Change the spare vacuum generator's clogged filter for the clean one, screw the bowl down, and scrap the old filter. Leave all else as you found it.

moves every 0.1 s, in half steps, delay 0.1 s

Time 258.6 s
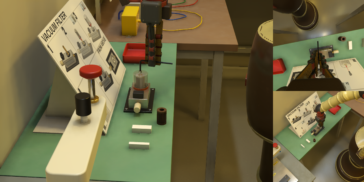C526 R509620544499600505476505403002e582478566

R504500500
hold
hold
hold
R502498500500506500500
R502496498500512500500
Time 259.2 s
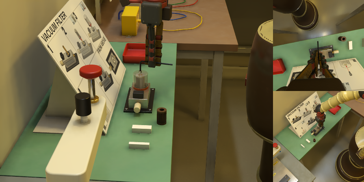C526 R509620543499600505476505403002e582478566

R500496496500518500500
R500496494500524500500
R498498492498532500500
R498498490498538500500
R496498490500540500500
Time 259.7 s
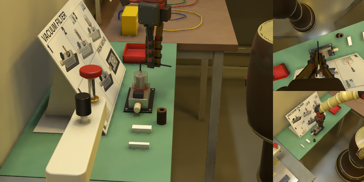C526 R508620542500600505457505410002e580479565

R496498490500542500500
R496496490500542500500
R496496492498540500500
R494496492498540500500
R494496494498540500500
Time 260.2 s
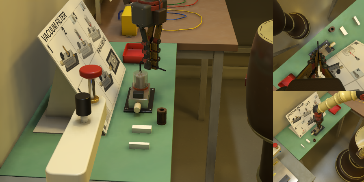C526 R507620539502600505428505431002e578480564

R494496494500542500500
R494496494500542500500
R492496494500542500500
R492496496498540500500
R492496496498540500500
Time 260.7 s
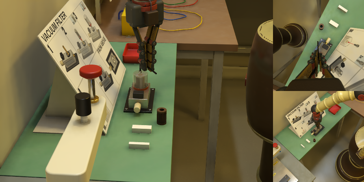C526 R504620538504600504408505461002e576481563

R492496496498540500500
R492496496500542500500
R492496498500542500500
R492496500498542500500
R490496502498542500500
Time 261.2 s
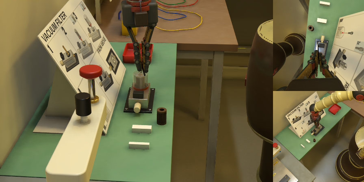C526 R502620537505600503400505495002e573483563

R490496502498542500500
R490496504500538500500
R496496502500524502500
R500496502500510502500
hold
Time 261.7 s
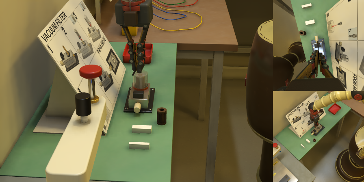C526 R499620537505600501403504523002e572484563

hold
R498496502500516498500
R494496504498532500500
R492496506498542500500
R492496506500542500500
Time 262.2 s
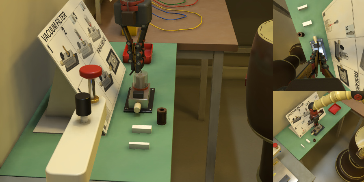C526 R498620538505600500407505537002e571484564

R492496508500542500500
R494496508500540500500
R494496510500540500500
R494496510500542500500
R494496510500542500500
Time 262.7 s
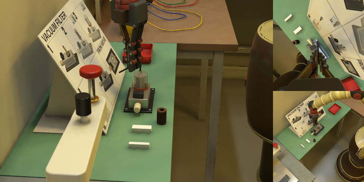C526 R495620539505600498426505567002e569485565

R494496510500542500500
R496496510500540500500
R495496512500540500500
R497496512500542500500
R497496512500542500500
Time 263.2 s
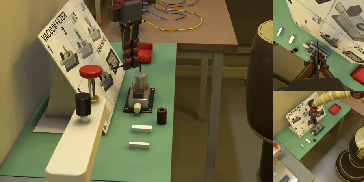C526 R494620542504600497454505589002e569485567

R499496512500542500500
R501496514500540500500
R501496514500540500500
R501496514500542500500
R503496514500542500500
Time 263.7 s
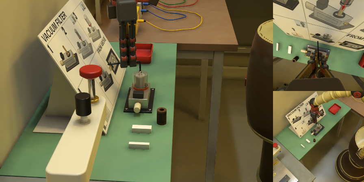C526 R493620544502600496488505599002e569484568

R503496514500542500500
R505496514500540500500
R505498514500540500500
R507498514500540500500
R507498514500542500500
